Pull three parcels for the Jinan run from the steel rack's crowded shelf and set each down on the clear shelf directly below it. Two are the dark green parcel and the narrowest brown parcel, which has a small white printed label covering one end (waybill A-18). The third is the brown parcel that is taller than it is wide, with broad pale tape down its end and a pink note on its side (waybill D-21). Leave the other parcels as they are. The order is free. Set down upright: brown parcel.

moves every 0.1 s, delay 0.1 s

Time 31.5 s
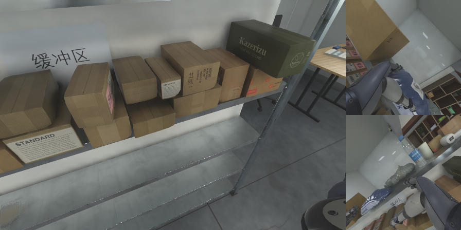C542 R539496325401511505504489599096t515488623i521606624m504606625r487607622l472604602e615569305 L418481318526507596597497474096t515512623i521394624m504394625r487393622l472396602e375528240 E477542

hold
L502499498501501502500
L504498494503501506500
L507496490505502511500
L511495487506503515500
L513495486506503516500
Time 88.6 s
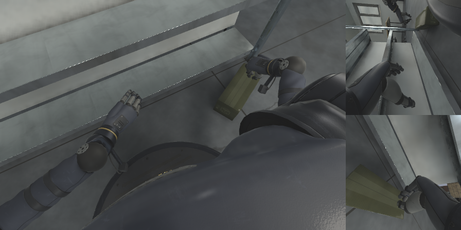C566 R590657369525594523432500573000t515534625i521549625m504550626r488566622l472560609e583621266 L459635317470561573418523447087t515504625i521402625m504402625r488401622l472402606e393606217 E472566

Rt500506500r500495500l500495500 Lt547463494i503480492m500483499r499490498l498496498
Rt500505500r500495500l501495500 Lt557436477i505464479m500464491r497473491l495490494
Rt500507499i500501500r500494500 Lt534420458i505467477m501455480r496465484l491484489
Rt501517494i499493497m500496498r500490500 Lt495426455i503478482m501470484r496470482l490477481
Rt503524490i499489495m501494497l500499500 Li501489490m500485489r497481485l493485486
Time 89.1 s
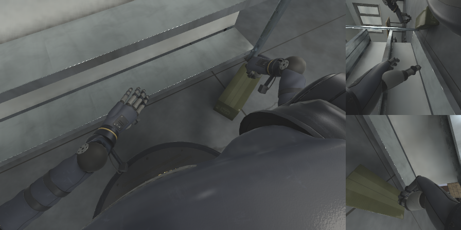C566 R590657369525594523432500573000t514540625i521549625m504549625r488556622l473553609e583621266 L459635317470561573419523447045t575418588i526361601m504354609r484365607l465388597e393606217 E472566

Rt504527487i499487494m501494496 Lt482479487m500493493r499490490l496491491
Lt491493496m500494494
Rt506530484i499485492m500493496 Lt496498500r500498498l499499499
Rt507535480i500482490m500492495 Ll499500499
Rt508536479i500480489m501491495 Lt499500500
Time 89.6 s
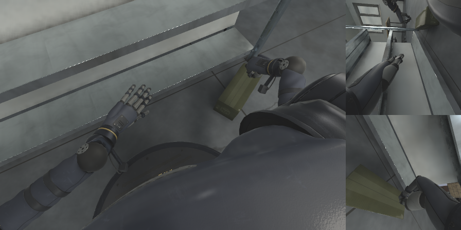C566 R590657369525594523432500573000t513545623i521549625m503548624r488551622l473553609e583621266 L459635317470561573419523447030t556396575i526356597m504346602r483355597l461380589e393606217 E472566

Rt507533481i498481490m501493496r500502500l499502500 L499501499500500499500t501500499
Rt504506498i500504500m499514502r498522504l495517502 L497502498498498496500t500500499l500497497
R500501501t500460505i501537502m500548501r498556498l494550494 L495504496496496492500l499496495
R500502501499499501500t500427493i503567489m499571490r498567487l499561481 L493506493495495489500
R500502501t500428488i500565484m501555487r502547485l502543481 L492508492494493486500
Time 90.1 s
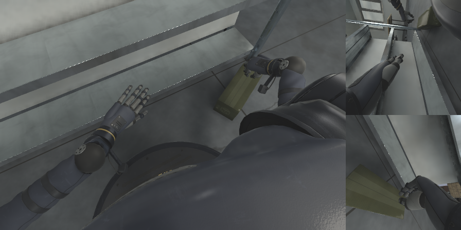C566 R590658369524594523432500573063t514512628i523586627m504594626r485602621l466600605e584621266 L457637315473568568424529442030t555396574i526356597m504346602r483355597l460380588e393606214 E472566

R501502501499499501500t499456483i498539484m500527489l504521483 L492508492494492485500l500498497
R501503501499499501500t499483490m501512493r502509494 L492509491494493484500
R501503501499499501500i499504497l501505495 L493509491493493484500
R500503502499499502500l500504496 L494509492493493485500
R500504502498498502500t502499499m500501499 L494509493494492485500
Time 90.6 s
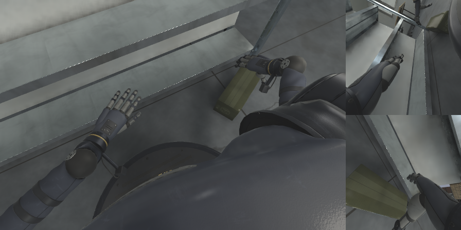C566 R590659370522595522430500572096t513468611i521625611m504626612r488626608l470620589e585620268 L454642310487582556443540428030t555396574i526356597m504346602r482355597l461380589e393606206 E472566

R501505502498498502500l500502498 L494509492494492485500
R501504502498498502500 L495509492493493485500
R501504502498498502500 L495509493493493484500
R501505503498498502500 L496508494493493484500
R500505503498499502500 L496508494493493485500
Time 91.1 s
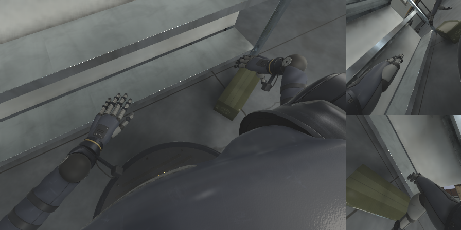C566 R591662371517597519428500569096t515467610i521626610m504626612r488627608l470622587e586619271 L452647306506589545467544416030t555396574i526356597m504346602r482355597l461380589e394606199 E472566

R501505502498498502500 L497509494494493485500
R501505502498498502500 L497509494494492485500
R501506503498498502500 L498509494493492485500
R500506503498498502500 L498509495493493484500
R500505502498498502500 L498508495494493484500
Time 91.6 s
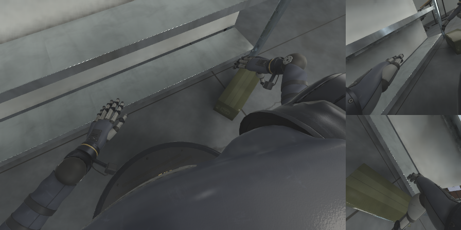C566 R591665373513598515425499566096t515467610i521626610m504626612r488627608l470622587e588618275 L451652302526590535492539408030t555396574i526356597m504346602r482355597l461380589e396606195 E472566

R501505502498498502500 L498508495494493485500
R501505503498498502500 L498509496493493485500
R501505503498498501500 L499508497493493485500
R501505503498498501500 L499508497493493485500
R501505502497498502500 L499508497494493485500
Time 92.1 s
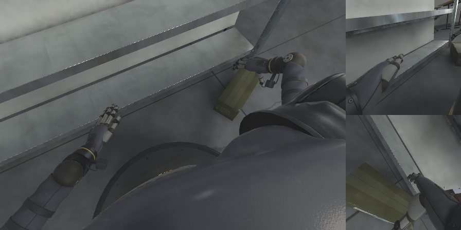C566 R591668374510599512423500563096t515467610i521626610m504626612r488627608l470622587e589617280 L451656300547583529514526404030t555396574i526356597m504346602r482355597l461380588e397606193 E472566

R500505502497498502500 L499508497494492485500
R500505503498498502500 L499508498493492484500
R501505503498498502500 L499508499493493484500
R501504502 L499508499494493485500
R501504502499499501500 L499509499494493485500
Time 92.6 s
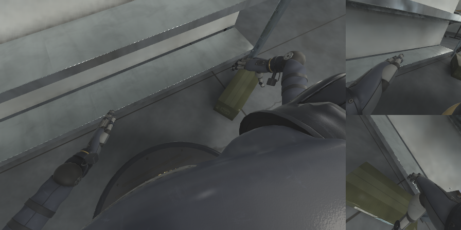C566 R591671375506600508421500561096t515467610i521626610m504626612r488627608l470622587e589615284 L452660299566570528532507406030t555396574i526356597m504346602r482355597l461379588e397606192 E472566

R500504502498498501500 L500508500493493484500
R500503501 L499508500493493485500
R500503501499499501500 L499509500493493485500
R500503501499499501500 L499509501494493485500
R500502502499499501500 L499509501494493484500
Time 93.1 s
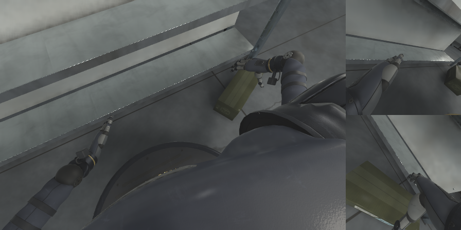C566 R591673376504600505419500559096t515467610i521626610m504626612r488627608l470622587e589614287 L452664299580552530543485411030t555396574i526356597m504346602r483355597l461379588e396606195 E472566

R501501501 L499509501493492484500
R501502501 L499509502493492485500
R500508501499500500500 L500509503493493485500
R500514501 L499510503493493485500
R501517501 L498510503494493485500
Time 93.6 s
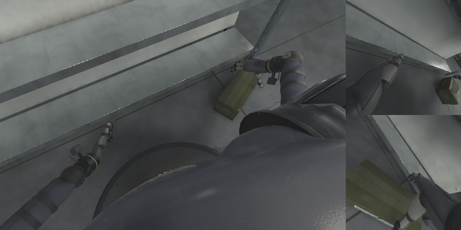C566 R591676376503600504419500558096t515467610i521626610m504626612r488627608l470622587e589614290 L452669301588531537547460421030t555396574i526356597m504346602r483355597l461379588e392604202 E472566

R500518500 L498510504494493485500
R500516500 L497511505493493485500
R500513500t500504503i500496504m500495504r500495504l501495505 L498511504493493485500
R500507501t500506504 L498509504495494488500
Ri500495504m500495504r500495504l501496504 L498507503496496491500
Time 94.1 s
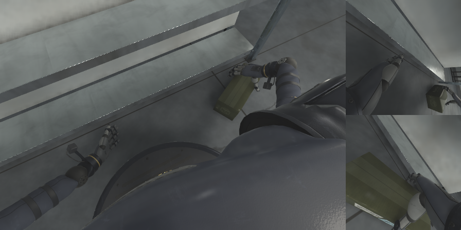C566 R591684376503600504419500558096t515470613i521623613m504623615r488623611l471618591e587614292 L451673303588512546543439433030t555396574i526356597m504346602r482355597l461379588e389602214 E472566

R501499500t500502501i500494504m500495503r500495504l501497503
Rt500497497i500494504m500495503r500495504l500497503
R500499500t500496497i500495503m500495503r500495504l500496504 L501500499500500500500l500501500
Ri500495503m500496503r500495503l500495504
Rt500498499i500495503m500496503r500494503l500495504 L500500500
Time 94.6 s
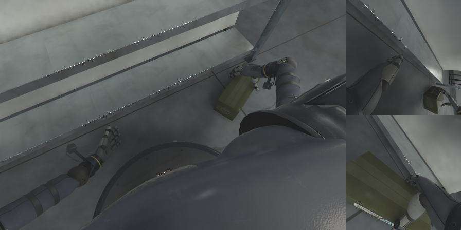C566 R592683377503600504419500558096t515468611i521614619m504615620r488615617l472612597e587614292 L451674304588509547541436435030t555396574i526356597m504346602r482355597l461381590e389601216 E472566

Rm500496503r500494503l500495503 Ll499496495
Ri500496503m500495503r500495503l500495503
R500499500i500501500m500495503r500496503l500495503
Ri500501499m500495503r500496502l500496503
Rm500495502r500494501
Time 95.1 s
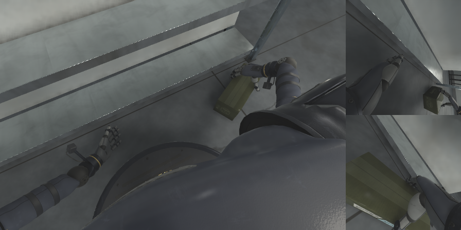C566 R591683377503600504419500558096t515467610i521613620m504609624r488609621l472605601e587614292 L451674304588509547541436435030t555396574i526356597m504346602r482355597l461379588e389601216 E472566

Rt500504503i500493503m500499500r500498501l500498502
Rt500515508i500486505m500495500r500498501
Rt501527512i499479506m500491500r500497501
R501500499500500500500t502535511i499476505m500488501r500493502
Rt501531509i499477505m500488501r500492502
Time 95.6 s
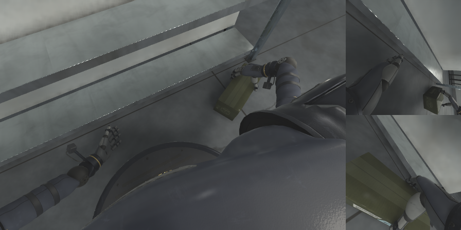C566 R592683377503600504419500558096t515478618i521608622m504607624r488607621l472602604e587614292 L451674304588509547541436435030t555396574i526356597m504346602r482355597l461379588e389601216 E472566

Rt501536507i499471507m500481502l500497502
R499501499
R495501498
R489501497501503501500t500535506i499466507
R482500495501505501500
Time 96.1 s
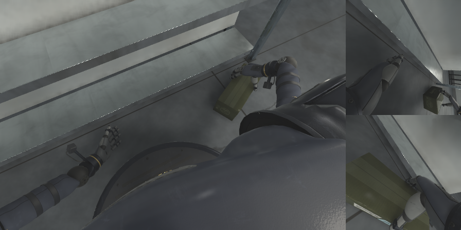C566 R590682376503600504419500559096t515478619i521611622m504607625r487607622l472599605e587615291 L451674304588509547541436435030t555396574i526356597m504346602r482355597l461379588e389601216 E472566

R477500494501505500500
R471500493501506500500
R466500492501507501500t500534506
R460500490501508501500e477515476
R456500488501508501500e473515475
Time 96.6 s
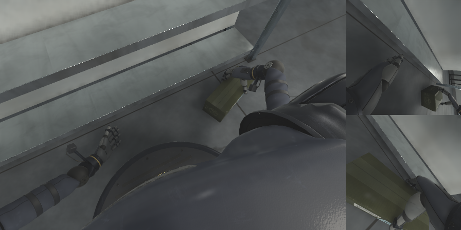C566 R575682372505600503426502567096t515478619i521611622m504607625r487607622l472599605e579621281 L450674304588509547541436435030t555396574i526356597m504346602r482355597l461379588e389601216 E472566

R455500487501509501500e472514474 Le502502496
R455500487502509501500t499533506r501491502e471512475
R455500487502509501500e479508475 Ll500501500
R455500486501508501500e492504477
R454500485501508501500e501501480
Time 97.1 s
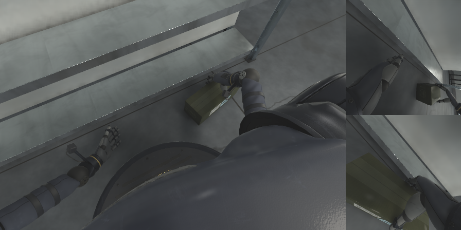C566 R550682364505600502437502578096t515478619i521611622m504607625r488607622l472599605e569626269 L451674304588509547541436435030t555396574i526356597m504346602r482355597l461381591e389602215 E472566

R454500485502508501500t499532506i500465507e502500482 Ll499496495
R455500484502508501500e501500485
R455500483501507501500e498500488
R456500483501507501500t500531506e496500490
R456500483502507501500e494501492
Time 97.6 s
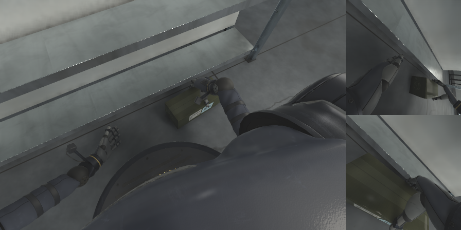C566 R527682356505600502448501585096t515478619i521610622m504607625r488607622l472599605e569626263 L451674304588509547541436435030t555396574i526356597m504346602r482355597l461380588e389602215 E472566

R456500482502507501500e493502494
R456500481501506501500t500530506r500490502e492502496
R457500481501506501500e491502498
R458500481502506501500e490502500
R461500482502505500500t500529506e490502502
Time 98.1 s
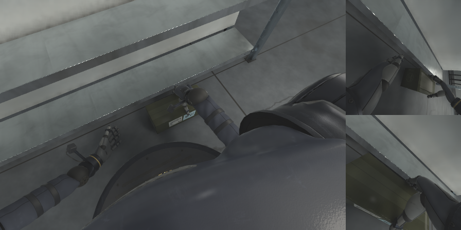C566 R505682346505600501457501590096t514478619i521610622m504607625r488607622l472599605e566627262 L451674304588509547541436435030t555396574i526356597m504346602r482355597l461379588e389602215 E472566

R465500484501505500500e490502503
R471500486501504501500e491502503
R476500488502503501500t500528506i499464507e493501503
R482500491502503500500e494501502
R487500494t501522506i499475506m500486501r500493502e495501502
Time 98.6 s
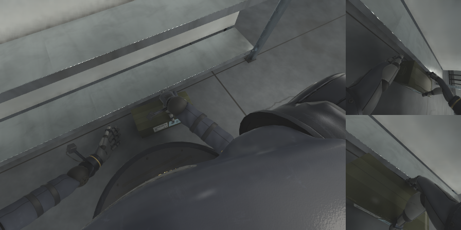C566 R493682340505600501462501592096t515477619i521610622m504607625r488607622l472599605e562627265 L450674304588509547541436435030t555396574i526356597m504346602r482355597l461379588e389602215 E472566

R492500497t500506502i500493502m500496500r500498501e499500503
Rt500499500i500501500m500501500r500501499l500501500e502499503
Rt500498499i500503499m500502499r500502499l500502499
Rt500497498i500503498m500503498r500503498l500503499
Rt501496497i500503498m500504497r500504497l500505497
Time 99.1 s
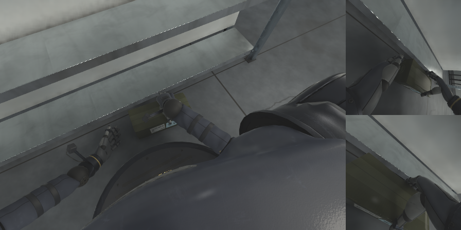C566 R491682339505600502462500593096t514475617i521614621m504610624r487610620l472600604e562627267 L451674304588509547541436435030t555396574i526356597m504346602r482355597l461379588e389602215 E472566

R500500500t501494495i500505495m500512492r500510493l500514490
Rt501491492i501515487m500514490r500514490l499517487
Rt498496495i501513489m500510492
Rt500500499i500506495l499507493
Ri500499501m500501499l500503497
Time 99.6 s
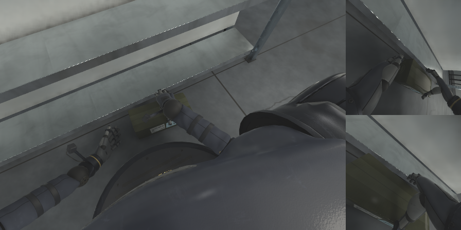C566 R491682339505600502463500593096t515468611i521626611m504624613r487625610l471619590e562627266 L451674304588509547541436435030t555396574i526356597m504346602r482355597l461379588e389602215 E472566

Re504500505
R500499500
R500498501e506499508
R500497500e507498509
R501492500
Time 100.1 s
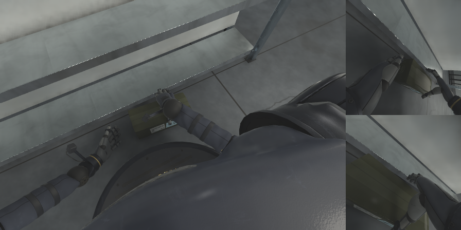C566 R491682339505600502463500593096t516469612i521624612m504624613r487625610l471620589e565627269 L451674304588509547541436435030t555396574i526356597m504346602r482355597l460379588e389602215 E472566

R501486501 Ll500501500
R504481502
R506480503
R504488502 Ll499496495
R501496501
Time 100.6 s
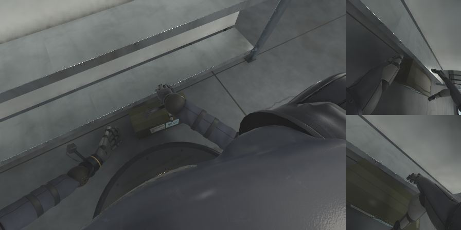C566 R493673340505600502463500593096t516469612i521624612m504624613r487625610l471620589e567626271 L451674304588509547541436435030t555396574i526356597m504346602r482355597l461381590e389602215 E472566

hold
hold
R506497501497502503500
R513495502495504507500
R519493502492505510500
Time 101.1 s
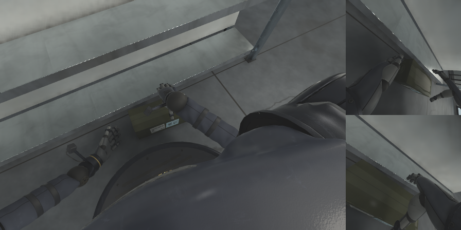C566 R497672340498600497466502594096t516469612i521624612m504624613r487625610l471620589e570626270 L451674304588509547541436435030t555396574i526356597m504346602r482355597l461380588e389602215 E472566

R523491502490506512500
R525491503490507514500
R525492502490508514500
R524493501489508514500
R523494500489507513500
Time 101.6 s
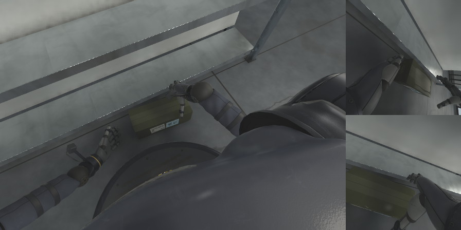C566 R507667340474595481476512596096t516469612i521624612m504624613r487625610l471620589e583621268 L451674304588509547541436435030t555396574i526356597m504346602r482355597l461379588e389602215 E472566

R523494500490507513500
R523495500490507514500
R523497499489507514500
R522499498489508513500
R522499498490508513500
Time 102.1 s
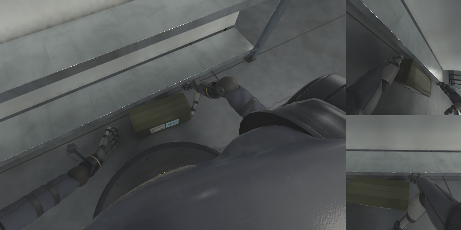C566 R519665339448580469485526595096t516469612i521624612m504624613r487625610l471620589e594615265 L451674304588509547541436435030t555396574i526356597m504346602r482355597l461379588e389602215 E472566

R522500498490507514500
R520502498489507514500
R517503497489507513500
R515504497490507513500
R513505497490508514500
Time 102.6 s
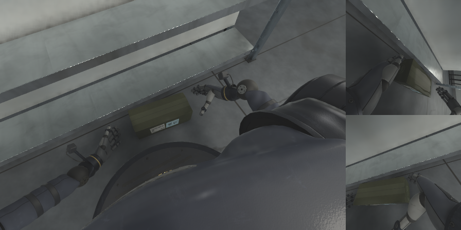C566 R529665338424555465489542590096t516469612i521624612m504624613r487625610l471620589e599611261 L451674304588509547541436435030t555396574i526356597m504346602r482355597l460379588e389602215 E472566

R510507497489508514500
R508508497489507513500
R505509498490507513500
R503511497490507514500
R501513497490507514500
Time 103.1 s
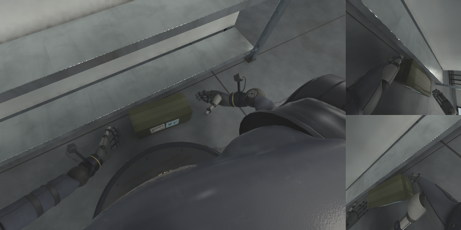C566 R531668337410529467488555582096t516469612i521624612m504624613r487625610l471620589e594614258 L451674304588509547541436435030t555396574i526356597m504346602r482355597l460379588e389602215 E472566

R500514498490507513500
R498513498491506510500
R497510498494505508500
R498506499497502504500 Ll500501500
hold
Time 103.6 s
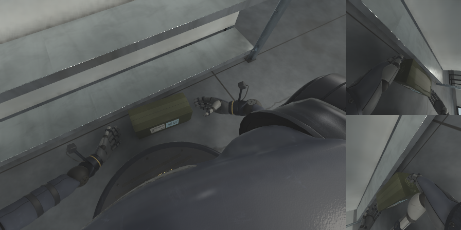C566 R530673336404509474485563576096t516469612i521624612m504624613r487625610l471620589e588618259 L451674304588509547541436435030t555396574i526356597m504346602r482355597l461379588e389602215 E472566

R500500500500500500500
Ll499496495
Rt500501500
Rt517512506i500503498m500502500
Rt548540506i502509494m500508500r499504499l499500500
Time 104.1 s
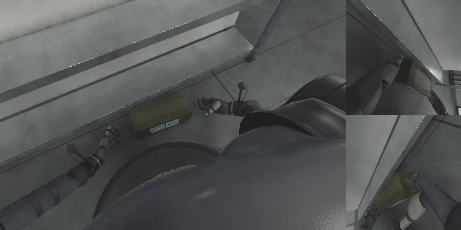C566 R530673336404509474485563576096t519471613i521625612m504625613r487625610l471620589e588618259 L451674304588509547541436435030t555396574i526356597m504346602r482355597l461380589e389602215 E472566

Rt563571492i504513491m500520495r498510496l496501499
Rt546593470i504511491m500524490r496516491l493500500
Rt502593459i503511490m501516492r496515490l491503496
Rt475567467i502506494
Rt473535483i501504496m500503498r499503497
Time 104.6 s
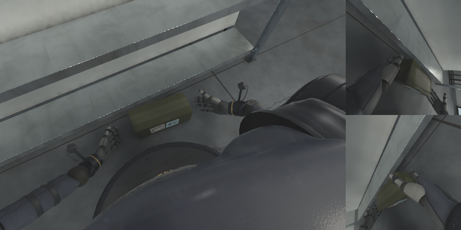C566 R530673336404509474485564576040t573591579i526642598m505651604r483645598l462621588e588618259 L451674304588509547541436435030t555396574i526356597m504346602r482355597l460380588e389602215 E472566

Rt485512495m500502498
Rt493503501l499500499 L501500500
R496500498t496501501l499500499 L506499503
R491500496t498501500 L512499506
R486500495l500500499 L517499508
